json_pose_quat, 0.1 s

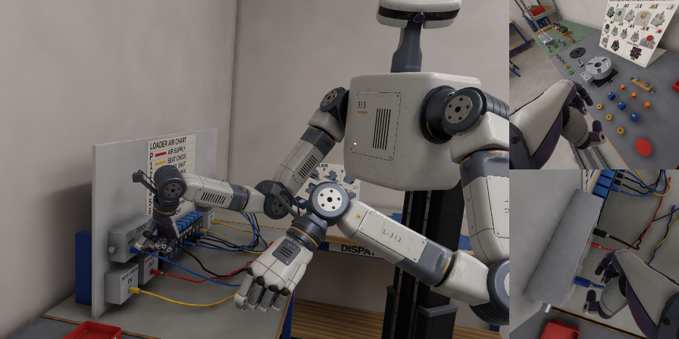R 629 -260 159, 51 9 -85, -59 -68 -42, 19, tips 17 23 106, 17 70 107, 6 44 75, -10 41 65, -21 39 59. L 524 197 228, 20 -29 -93, -82 -57 0, 18, tips 17 -24 106, 17 -70 107, 6 -44 74, -10 -40 66, -22 -39 60. Base. Camera 804 788 574, -41 -90 -16, -91 41 7
{"right": {"position": [0.629, -0.260, 0.159], "rotation": [0.144, -0.889, 0.370, -0.228], "gripper": 0.019, "thumb": [0.017, 0.023, 0.106], "index": [0.017, 0.070, 0.107], "middle": [0.006, 0.044, 0.075], "ring": [-0.010, 0.041, 0.065], "little": [-0.021, 0.039, 0.059]}, "left": {"position": [0.524, 0.197, 0.228], "rotation": [0.084, 0.872, -0.455, 0.161], "gripper": 0.018, "thumb": [0.017, -0.024, 0.106], "index": [0.017, -0.070, 0.107], "middle": [0.006, -0.044, 0.074], "ring": [-0.010, -0.040, 0.066], "little": [-0.022, -0.039, 0.060]}, "base": [0.000, 0.000, 0.000]}

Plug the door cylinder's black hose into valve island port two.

{"right": {"position": [0.618, -0.261, 0.178], "rotation": [0.099, -0.899, 0.361, -0.228], "middle": [0.006, 0.044, 0.074], "ring": [-0.010, 0.041, 0.066]}, "left": {"gripper": 0.019, "thumb": [0.017, -0.023, 0.106], "ring": [-0.010, -0.040, 0.065]}}
